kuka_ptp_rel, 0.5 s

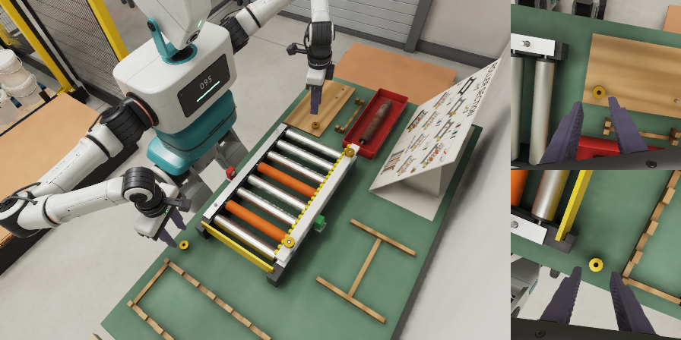R joints 114 89 -98 133 -79 101 -151, 295 -356 89, 0 0 -100, 28 -96 0, 43. L joints 131 55 -119 119 -67 84 77, 378 239 121, 0 -1 -100, -33 94 -1, 38. Torso joints 306. Base. Camera 750 -465 885, -41 41 -81, 80 60 -10

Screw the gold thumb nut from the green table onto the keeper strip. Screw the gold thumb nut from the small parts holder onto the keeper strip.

R: PTP_REL {A1 0.00, A2 -0.01, A3 -0.01, A4 0.04, A5 -0.01, A6 -0.01, A7 0.05}
L: PTP_REL {A1 -1.36, A2 1.00, A3 -2.76, A4 0.93, A5 -2.74, A6 -2.87, A7 1.26}
